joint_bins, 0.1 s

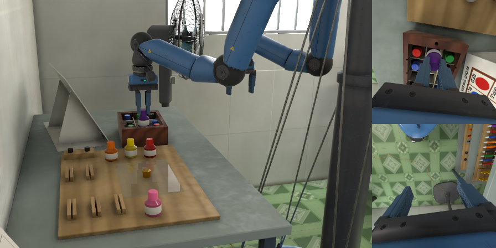R joints 0 -6 117 0 -111 33, 390 -216 120, 0 0 -100, 54 84 0, 94. L joints 4 14 93 0 -107 -46, 518 245 118, 0 0 -100, 68 74 0, 20. Torso joints 765. Base. Camera -396 1317 496, 54 -79 -29, -82 -57 1

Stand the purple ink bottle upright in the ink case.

128 128 128 128 128 128 255 128 128 121 128 135 128 1 128 128 128 128
